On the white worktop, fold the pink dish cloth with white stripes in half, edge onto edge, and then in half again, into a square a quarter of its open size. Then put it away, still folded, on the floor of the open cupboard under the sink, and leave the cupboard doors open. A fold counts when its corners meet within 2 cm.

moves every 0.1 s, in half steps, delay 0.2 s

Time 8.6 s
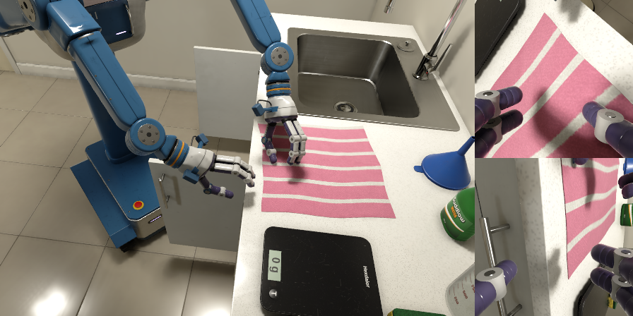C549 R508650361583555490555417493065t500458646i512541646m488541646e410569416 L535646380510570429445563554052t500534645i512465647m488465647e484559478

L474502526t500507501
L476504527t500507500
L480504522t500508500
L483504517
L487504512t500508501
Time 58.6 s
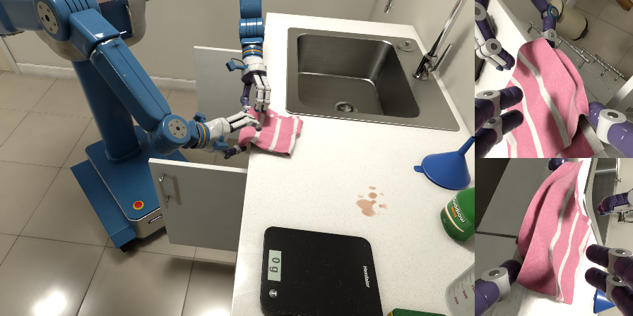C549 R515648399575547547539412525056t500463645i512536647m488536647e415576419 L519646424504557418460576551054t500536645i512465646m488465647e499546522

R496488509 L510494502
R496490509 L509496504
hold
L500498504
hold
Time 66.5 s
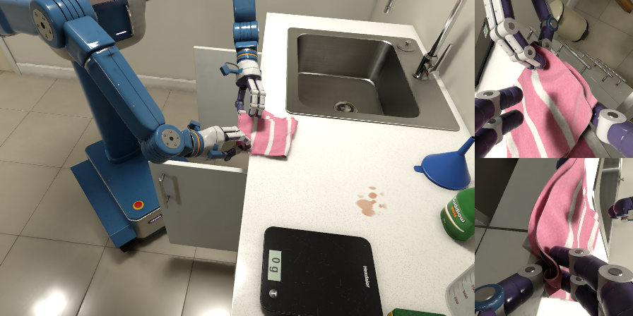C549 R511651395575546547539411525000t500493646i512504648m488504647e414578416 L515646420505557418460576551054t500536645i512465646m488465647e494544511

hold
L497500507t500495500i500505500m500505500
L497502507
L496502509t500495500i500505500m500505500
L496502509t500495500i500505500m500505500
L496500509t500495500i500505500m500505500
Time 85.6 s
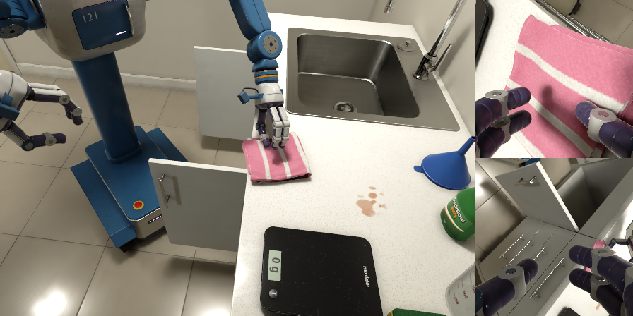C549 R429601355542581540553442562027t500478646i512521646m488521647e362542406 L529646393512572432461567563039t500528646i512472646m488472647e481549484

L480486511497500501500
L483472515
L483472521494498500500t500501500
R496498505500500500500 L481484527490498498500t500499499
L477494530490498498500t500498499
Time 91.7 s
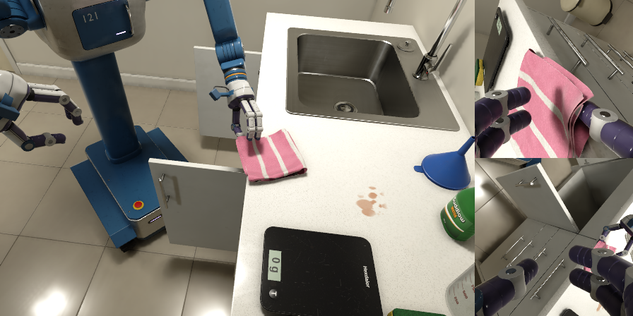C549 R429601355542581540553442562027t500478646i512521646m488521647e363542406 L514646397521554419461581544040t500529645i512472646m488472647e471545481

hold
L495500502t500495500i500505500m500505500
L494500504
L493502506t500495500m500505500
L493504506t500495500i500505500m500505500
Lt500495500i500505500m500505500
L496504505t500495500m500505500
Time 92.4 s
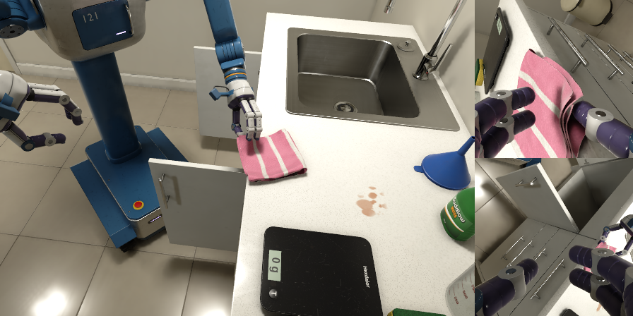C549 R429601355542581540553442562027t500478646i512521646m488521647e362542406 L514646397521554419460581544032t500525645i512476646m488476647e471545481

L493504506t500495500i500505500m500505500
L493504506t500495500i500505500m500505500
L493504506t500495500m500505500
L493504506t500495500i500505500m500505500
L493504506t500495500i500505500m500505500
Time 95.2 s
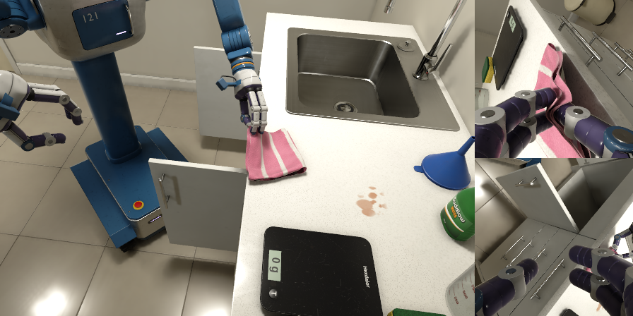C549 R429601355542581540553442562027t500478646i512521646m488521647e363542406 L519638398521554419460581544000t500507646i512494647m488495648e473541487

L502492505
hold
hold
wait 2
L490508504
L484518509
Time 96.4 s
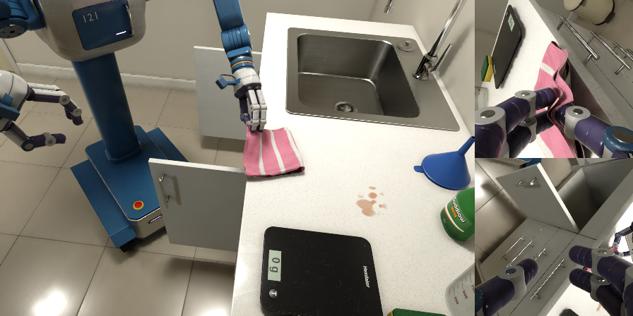C549 R429601355542581540553442562027t500478646i512521646m488521647e363542406 L518640400521554419460581544000t500507646i512494647m488495648e473541487

hold
hold
hold
Lm500490499
hold
Lt500467477m500490499
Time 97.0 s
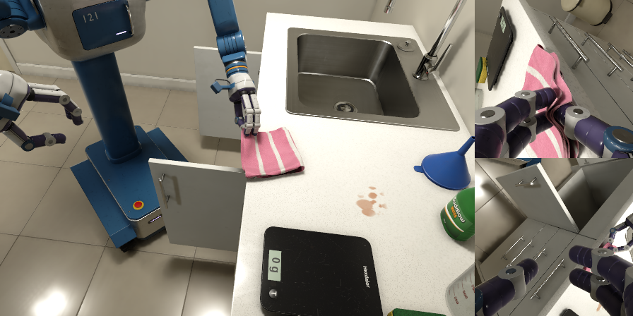C549 R429601355542581540553442562027t500478646i512521646m488521647e363542406 L515643401521554419460581544000t500507646i512494647m488494648e472542485

Lm500489499
Lm500487499
hold
hold
hold
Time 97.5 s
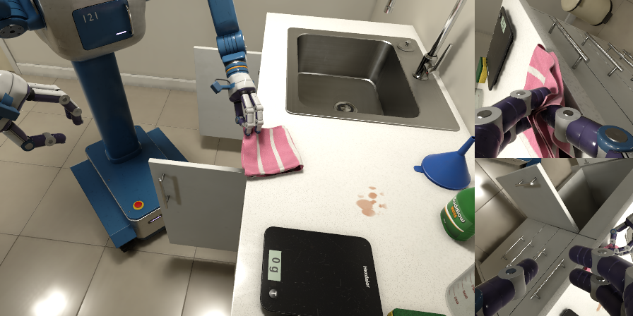C549 R429601355542581540553442562027t500478646i512521646m488521647e363542406 L515643401521554419460581544000t500497642i512490648m488475647e472542485

hold
hold
hold
hold
hold
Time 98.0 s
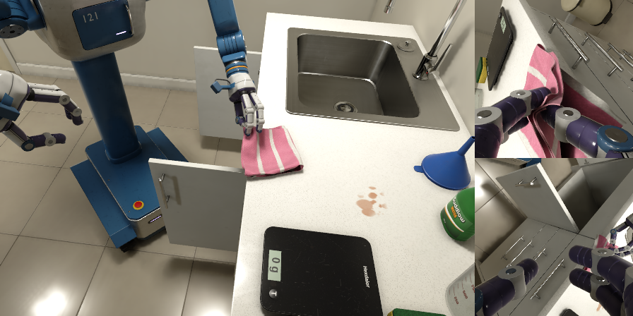C549 R429601355542581540553442562027t500478646i512521646m488521647e363542406 L515643401521554419460581544000t500497642i512490648m488471647e473542485

hold
hold
hold
hold
L507486503
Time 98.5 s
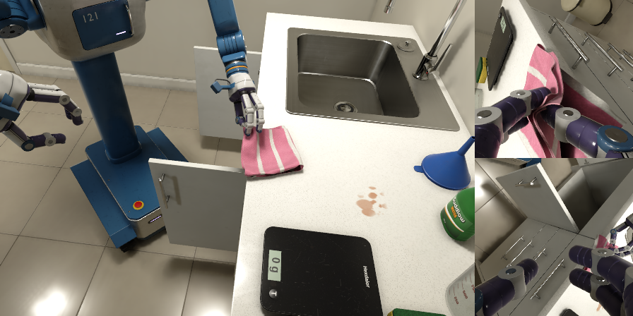C549 R429601355542581540553442562027t500478646i512521646m488521647e363542406 L515643401521554419460581544000t500497642i512490648m488471647e473542485

L517474507
L519472512
L516478515
L506494517
L496510520
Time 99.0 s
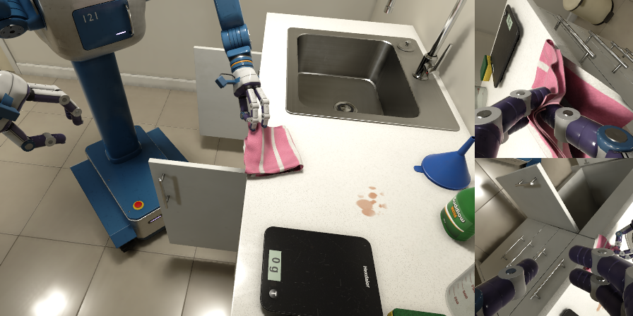C549 R429601355542581540553442562027t500478646i512521646m488521647e363542406 L518639402521554419460581544000t500497642i512490648m488471647e475540489

L488524519
L483532517
L480534513
L478530511
L486518507
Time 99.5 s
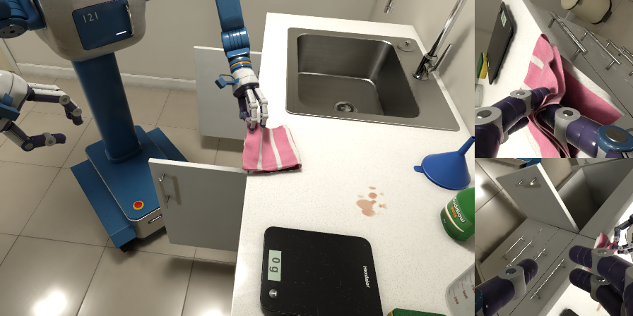C549 R429601355542581540553442562027t500478646i512521646m488521647e363542406 L517644406521554419460581544000t500497642i512490648m488471647e478541491

hold
hold
L497498503
R498500506t500494500i500506500m500506500
R515504510503504497500t500488500i500512500m500512500
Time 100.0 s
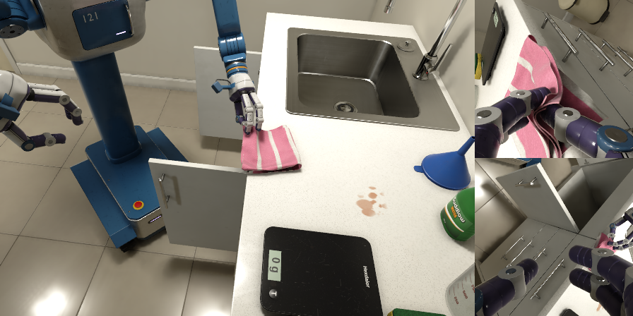C549 R429601355542581540553442562027t500478646i512521646m488521647e362542406 L515647407521554419460581544000t500497642i512490648m488471647e478543488

R537512515509508495500
R560520522514512493500
R577526529516514491500
R587532535520516489500
R591534537522520487500
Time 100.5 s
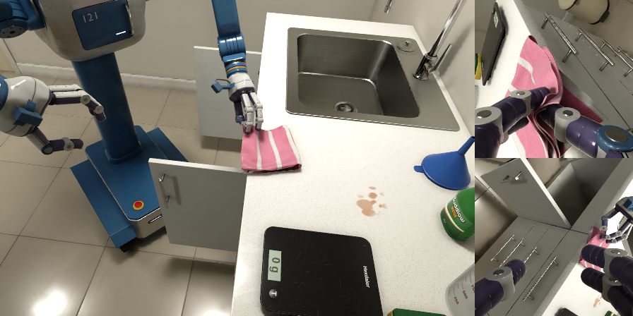C549 R439604358547577543554436554049t500466646i512533647m488532647e367543405 L515647406521554419460581544000t500497642i512490648m488471647e477543488

R591534537524522488500
R592538539525522491500
R590540538527522492500
R588542540527524492500
R585544541528526494500
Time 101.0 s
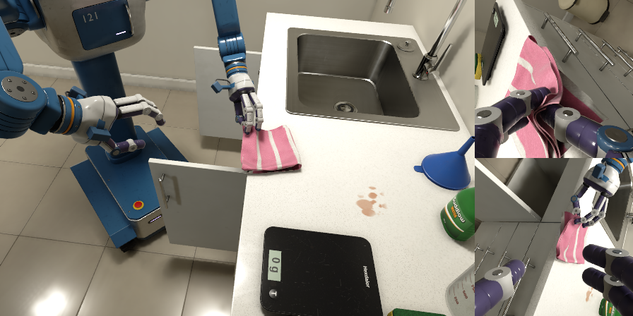C549 R464613366560563549556423530050t500466646i512533646m488533647e380549405 L515647406521554419460581544000t500497642i512490648m488471647e477543488

R579544540528524494500
R574546541529524497500
R570548539529526497500
R567550538529526499500
R562550540529526499500
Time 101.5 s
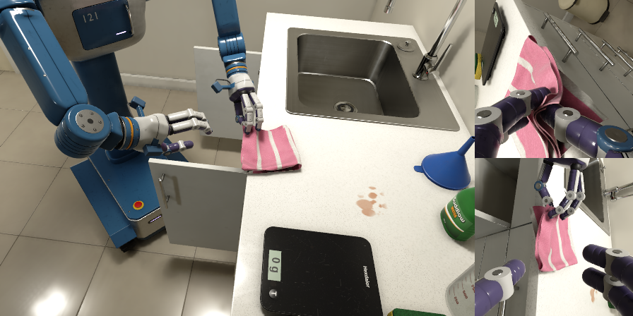C549 R486625375572549549557418498050t500466646i512533646m488533647e394558407 L515647406521554419460581544000t500497642i512490648m488471647e477543488

R555550539530524501500 L499494502
R552552538530524501500 L501488498
R544548535525524502500 L503482497
R536546534523522503500 L502480494
R525534529518516503500 L501480496
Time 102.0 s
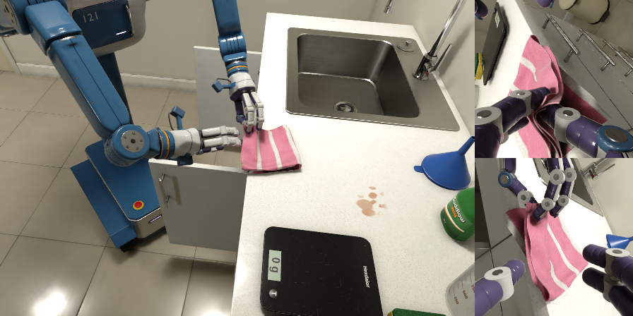C549 R502639384582538543554423465050t500466646i512533646m488533647e405568410 L515646406521554419460581544000t500497642i512490648m488471647e477543488

R517524522514512502500 L501486498
R507512514 L500492500
hold
R495496507500500500500
hold
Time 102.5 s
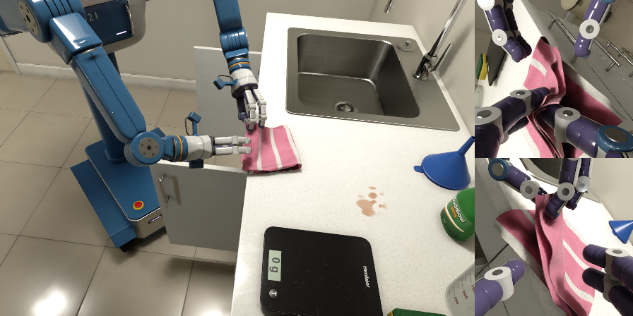C549 R508646388586534538550430450050t500466646i512533646m488533647e410573413 L517643405521554419460581544000t500497642i512490648m488471647e476541489

R497496507
R507498509 L497498503
R516498513
R521498517
R522498520
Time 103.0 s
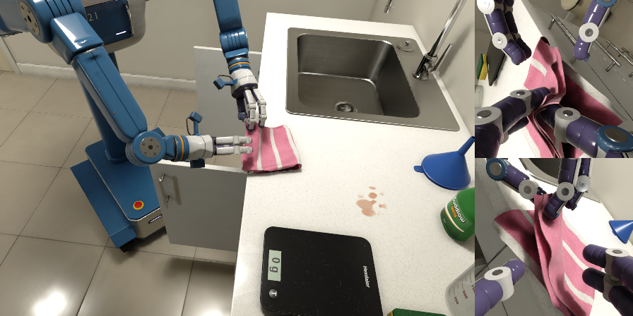C549 R509646388586534538550430450050t500466646i512533646m488533647e411574413 L516643404521554419460581544000t500497642i512490648m488471647e476541489

R520500519
R516504515
R510508513
R506510513
R502508512
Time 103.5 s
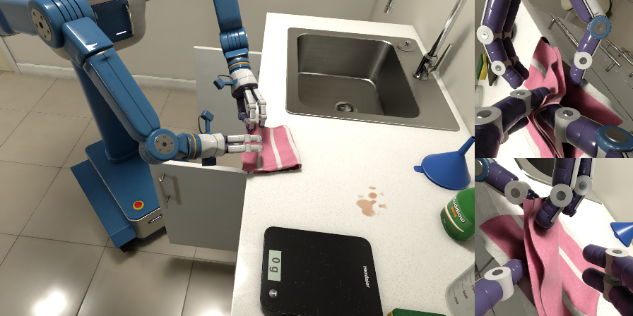C549 R516647390586534538551430450050t500466646i512533646m488533647e414577415 L517643404521554419460581544000t500497642i512490648m488471647e476541489

R501502509
hold
hold
hold
hold
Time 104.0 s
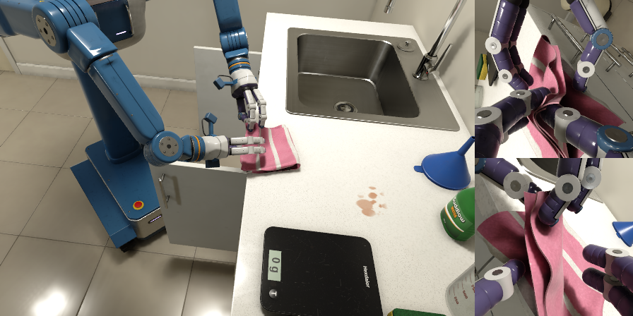C549 R517649391586534538550430450050t500466646i512533646m488533647e414580415 L516643404521554419460581544000t500497642i512490648m488471647e476541489

hold
R499496508 L496502505
R503496510t500501499 L493506506
L490516509
L487526510
L487532512
L487532512
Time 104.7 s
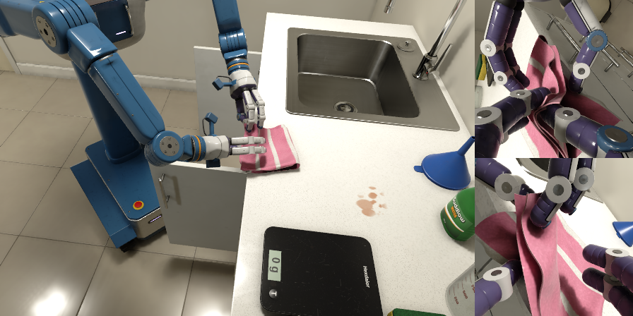C549 R518649391586534538551430450051t500465645i512533646m488533647e415581415 L515645405521554419461581544000t500497642i512490648m488471647e476542489

Rt500502501 L487528512
L490522509
L493512506
hold
hold
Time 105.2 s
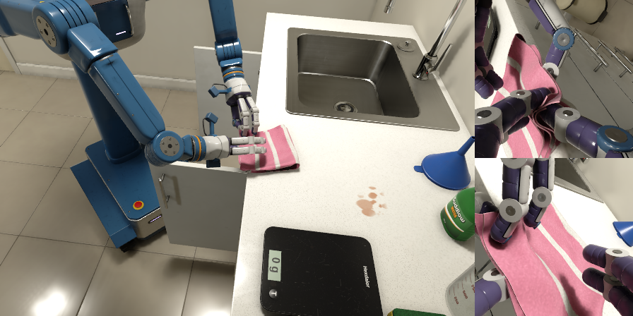C549 R518649391586535538551430450051t500465645i512533646m488533647e415581415 L513652407521554419460581543000t500497642i512490648m488471647e478546485

hold
Rt500502500
hold
L501500503
hold
L501500503
Rt500503500
hold
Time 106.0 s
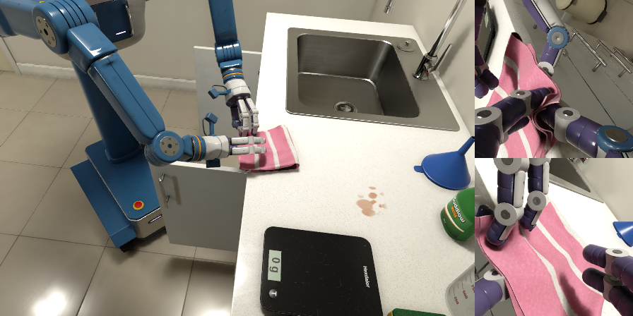C549 R517649391586535538551430450051t500466645i512533646m488533647e415581415 L513653407521554419460581544000t500497642i512490648m488471647e478546484

hold
L500500506
L501500509
L502500512
L501500513
L501500513
L501500513
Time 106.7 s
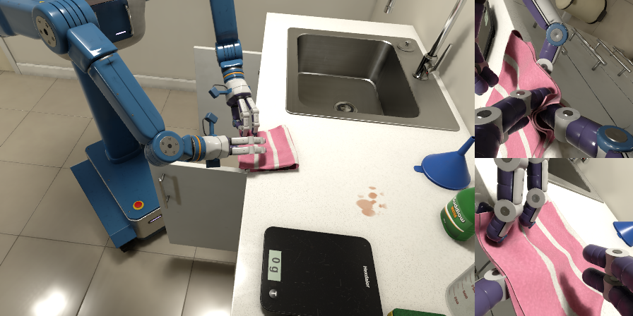C549 R517649391586535538551430450050t500466646i512533646m488533647e415581415 L513653408521554419460581544000t500497642i512490648m488471647e479546485

L502500512
L503500510
L501498507
hold
hold
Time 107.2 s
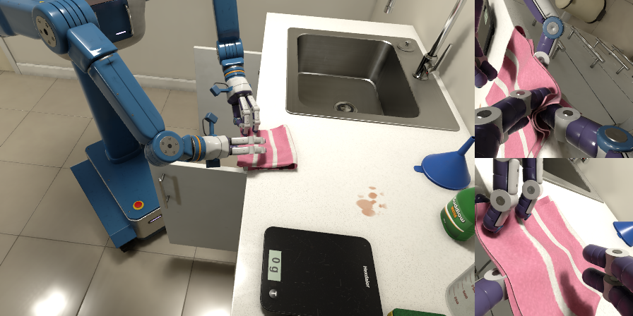C549 R517649391586535538551430450050t500466646i512533646m488533647e415581415 L514653411521554419461581544000t500497642i512490648m488471647e482546488

hold
R493498508
R484498507
R476498506
R468500504t500499500
R458500503t500498500
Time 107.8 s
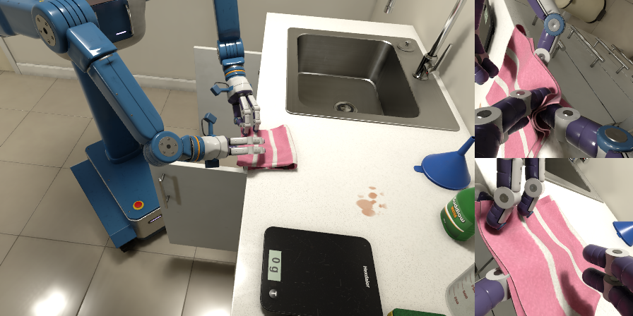C549 R517649391586535538551430450048t500468646i512533646m488533647e414580415 L514653411521554419460581544000t500497642i512490648m488471647e482546488

R452500502
R450502501
R450504501
R458506503
R471506503
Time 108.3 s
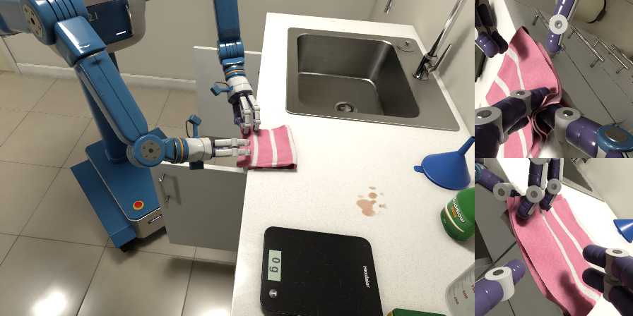C549 R507650390586534538550430450050t500466646i512533646m488533647e411574413 L514653411521554419460581544000t500497642i512490648m488471647e482546488

R483504506
hold
hold
hold
Lt500508500i500492498m500490500
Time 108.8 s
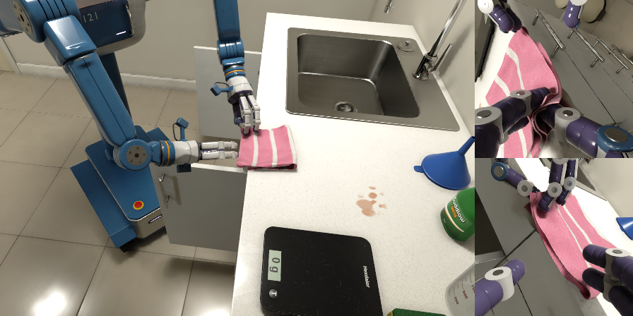C549 R500652389586534538550430450050t500466646i512533646m488533647e409572412 L514653411521554419460581544000t500497642i512490648m488471647e482546488

Lt500519504i500490499
Lt500519504i500490499
Lt500522505i500486500
Lt500522502i500485500
Lt500522501i500484500
Lt500519500i500486500
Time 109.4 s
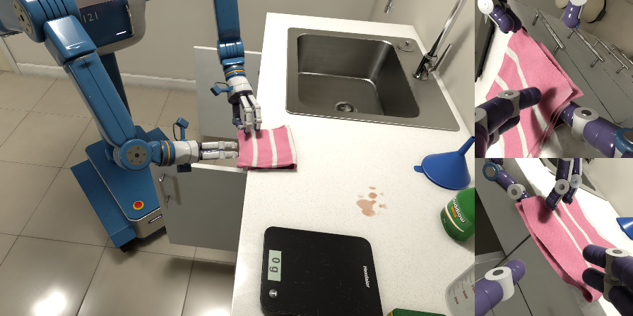C549 R500652389586534538550430450050t500466646i512533646m488533647e409572412 L514653411521554419460581544027t500515645i512479647m488461647e482546488

hold
hold
hold
hold
hold
